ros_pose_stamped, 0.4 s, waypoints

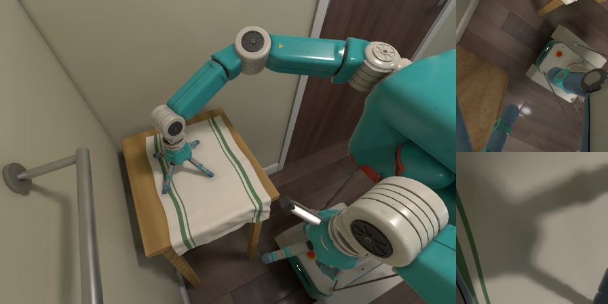R 589 -395 768, 0 0 -100, -67 74 0, 126, tips 0 -105 99, 105 0 99, 0 105 99, -105 0 99. L 429 7 942, 0 -18 -98, -18 -97 17, 43, tips 0 28 123, 96 0 109, 0 -28 123, -96 0 109. Camera 613 60 1383, -24 -58 -78, -91 42 -3
right_pose: {position: {x: 0.5891, y: -0.3946, z: 0.7677}, orientation: {x: 0.360, y: -0.933, z: 0.000, w: 0.001}}
right_gripper: {position: 0.1261}
right_thumb: {thumb_x: 0.0000, thumb_y: -0.1051, thumb_z: 0.0987}
right_index: {index_x: 0.1046, index_y: 0.0000, index_z: 0.0994}
right_middle: {middle_x: 0.0000, middle_y: 0.1049, middle_z: 0.0991}
right_ring: {ring_x: -0.1049, ring_y: 0.0000, ring_z: 0.0990}
left_pose: {position: {x: 0.4290, y: 0.0073, z: 0.9418}, orientation: {x: 0.992, y: -0.091, z: 0.010, w: 0.088}}
left_gripper: {position: 0.0427}
left_thumb: {thumb_x: 0.0000, thumb_y: 0.0283, thumb_z: 0.1231}
left_index: {index_x: 0.0959, index_y: 0.0000, index_z: 0.1089}
left_middle: {middle_x: 0.0000, middle_y: -0.0278, middle_z: 0.1231}
left_ring: {ring_x: -0.0960, ring_y: 0.0000, ring_z: 0.1086}

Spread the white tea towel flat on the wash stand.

right_pose: {position: {x: 0.6035, y: -0.4232, z: 0.7627}, orientation: {x: 0.355, y: -0.935, z: 0.002, w: 0.002}}
right_thumb: {thumb_x: 0.0000, thumb_y: -0.1061, thumb_z: 0.0972}
right_index: {index_x: 0.1072, index_y: 0.0000, index_z: 0.0959}
right_middle: {middle_x: 0.0000, middle_y: 0.1084, middle_z: 0.0928}
right_ring: {ring_x: -0.1099, ring_y: 0.0000, ring_z: 0.0920}
left_pose: {position: {x: 0.4295, y: 0.0066, z: 0.9421}, orientation: {x: 0.992, y: -0.091, z: 0.010, w: 0.088}}
left_thumb: {thumb_x: 0.0000, thumb_y: 0.0288, thumb_z: 0.1232}
left_index: {index_x: 0.0964, index_y: 0.0000, index_z: 0.1088}
left_middle: {middle_x: 0.0000, middle_y: -0.0275, middle_z: 0.1235}
left_ring: {ring_x: -0.0963, ring_y: 0.0000, ring_z: 0.1084}
